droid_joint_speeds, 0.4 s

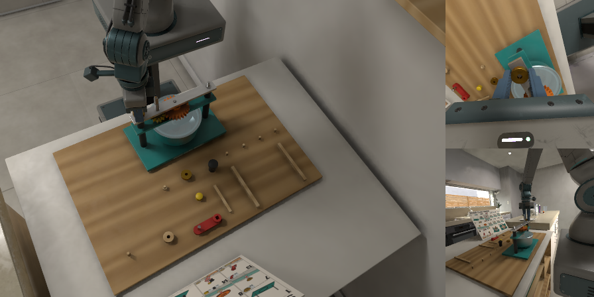R joints 5 18 -26 124 12 40 70, 407 -186 194, 0 0 -100, -94 34 0, 29. Torso joints 579. Base. Camera 927 -333 954, -38 33 -87, 50 86 11

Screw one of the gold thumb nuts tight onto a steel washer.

[-0.27, 0.07, -0.32, 0.01, 0.20, 0.00, 1.30, 0.99, 0.000, 0.000, 0.000, 0.000]
